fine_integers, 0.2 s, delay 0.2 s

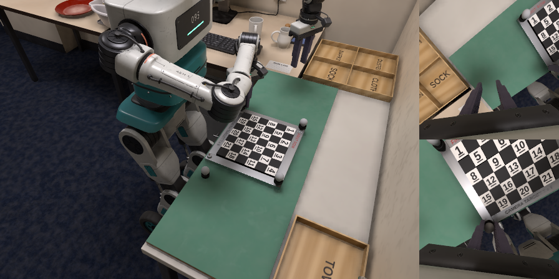R 288 89 52, -1 0 -100, -63 -77 1, 26. L 424 326 147, 0 0 -100, -49 -87 0, 40. Base. Camera 586 -760 788, -32 62 -72, 89 45 -1
28825,8918,5242,29537,-10559,-149,2598,42379,32589,14739,-30357,8018,-18,4030,0,0,0

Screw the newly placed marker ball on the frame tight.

28829,8927,5247,28364,-13397,-152,2235,42380,32594,14739,-30357,8018,-19,4030,-10,2,-2
